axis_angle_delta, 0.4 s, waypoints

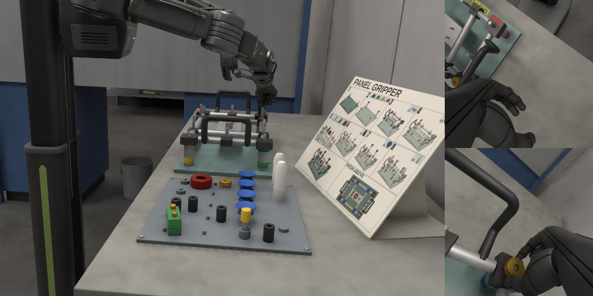R 547 128 100, 0 0 -100, 43 91 0, 12, tips 12 23 104, 13 58 105, 5 38 53, -9 36 47, -18 35 43. L 452 348 202, 29 66 -69, 9 70 71, 32, tips 12 -17 104, 20 -61 106, 5 -62 105, -8 -34 55, -18 -33 50. Base. Camera 280 -1235 364, 10 96 -28, 100 -9 5

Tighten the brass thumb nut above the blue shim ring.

right position: 0.0 0.2 0.0; rotation: 0.00 0.01 -1.00 26.3; gripper: 0.0; thumb: 0.6 4.0 -2.2; index: 0.7 -4.0 -2.3; middle: 0.0 0.0 0.0; ring: 0.0 0.0 0.0; little: 0.0 0.0 0.0
left position: 0.0 0.0 0.0
base: 0.0 0.0 0.0
